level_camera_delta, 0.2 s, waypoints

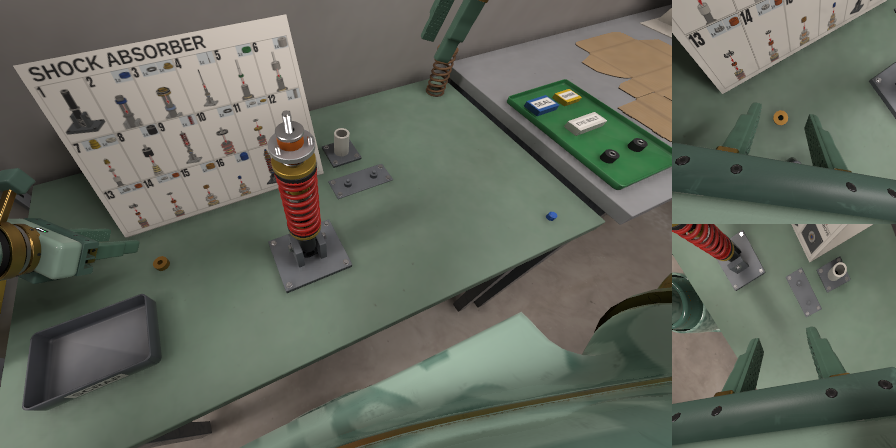R 141 199 431, -27 96 -5, -14 1 99, 50. L -366 421 240, 22 80 55, 93 -1 -36, 51. Camera 544, 0 84 55, 100 0 0

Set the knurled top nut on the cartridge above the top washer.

R539497531500517506500 L508552510498506501500
